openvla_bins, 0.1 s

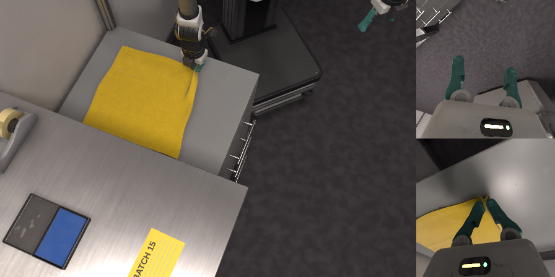R -40 -233 1242, 4 36 93, 89 41 -20, 3. L 442 -308 1008, 1 38 93, 92 -36 14, 72. Camera 1207, -1 -38 -93

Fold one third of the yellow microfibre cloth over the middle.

122 124 124 129 137 139 18 128 128 128 128 128 128 255
